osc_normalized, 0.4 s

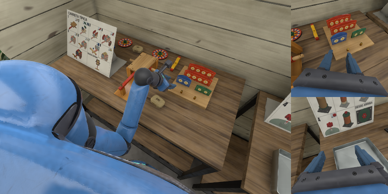R 453 -441 107, 81 -14 -57, -17 -99 0, 94. L 547 167 114, 71 -30 -64, -50 -85 -16, 44. Base. Head 32 55. Camera 91 38 633, 49 30 -82, 53 -85 0

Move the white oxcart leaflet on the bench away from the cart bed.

[0.000, 0.000, 0.000, 0.000, 0.000, 0.000, -1.00, 0.448, 0.441, 0.175, 0.681, 0.154, -0.078, 0.07, 0.000, 0.000, 0.000, 0.000, 0.000]
